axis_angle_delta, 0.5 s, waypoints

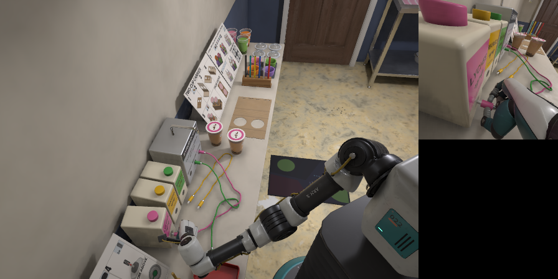R 550 -428 38, 38 -25 -89, -55 -84 1, 4, tips 18 33 106, 18 59 107, 6 45 63, -10 43 56, -22 42 51. Base. Camera 512 68 1099, -20 -65 -74, -91 40 -10

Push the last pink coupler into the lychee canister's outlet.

position: 0.4 0.0 0.3; rotation: -0.24 -0.73 -0.64 1.2; gripper: 0.0; thumb: 0.3 1.8 -0.9; index: 0.4 -1.8 -1.3; middle: 0.0 0.0 0.0; ring: 0.0 0.0 0.0; little: 0.0 -0.1 0.0
base: 0.0 0.0 0.0
